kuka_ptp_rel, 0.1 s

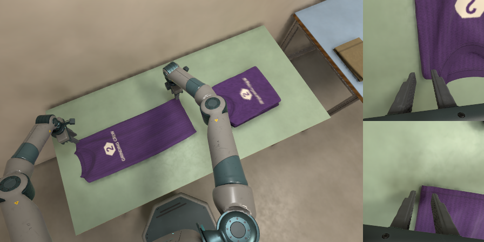R joints 72 24 -96 39 -91 70 -77, 771 -327 63, -1 0 -100, -100 -6 1, 34. L joints 79 22 -115 45 -76 63 -65, 762 292 65, -2 0 -100, -100 -7 2, 34. Torso joints 854. Base. Camera 214 -159 1234, 31 -11 -94, -41 -91 -3

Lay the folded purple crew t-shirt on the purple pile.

R: PTP_REL {A1 0.70, A2 0.57, A3 -0.21, A4 1.63, A5 -0.23, A6 0.70, A7 -1.30}
L: PTP_REL {A1 0.85, A2 0.00, A3 -0.26, A4 0.71, A5 -0.03, A6 0.88, A7 2.58}
